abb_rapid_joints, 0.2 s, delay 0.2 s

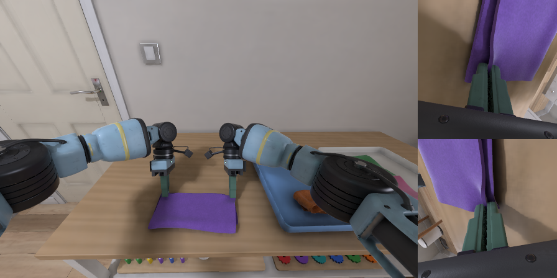R joints 120 7 -91 48 111 -111 -46, 549 -81 785, -57 1 -82, 82 1 -57, 3. L joints 128 19 -106 61 120 -100 -48, 554 150 786, -50 -3 -87, -87 -1 50, 3. Torso joints 277. Base. Head 0 32. Camera 242 0 1199, 85 0 -53, 0 -100 0
T_ROB_R: MoveAbsJ [119.9,6.7,-90.9,47.6,111.3,-111.2,-46.1], vmax, fine, tool0;
T_ROB_R: g_MoveTo 2.7;
T_ROB_L: MoveAbsJ [128.2,18.7,-105.8,61.1,120.5,-100.3,-48.0], vmax, fine, tool0;
T_ROB_L: g_MoveTo 2.7;
Set_torso [276.6];
Set_base [0.0,0.0,0.0];
Set_head [0.0,32.0];

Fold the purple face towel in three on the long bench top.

T_ROB_R: MoveAbsJ [119.7,5.9,-91.0,45.6,110.9,-111.3,-47.2], vmax, fine, tool0;
T_ROB_R: g_MoveTo 0.0;
T_ROB_L: MoveAbsJ [127.9,18.4,-105.8,60.2,120.3,-100.4,-48.5], vmax, fine, tool0;
T_ROB_L: g_MoveTo 0.0;
Set_base [0.0,-0.2,0.0];
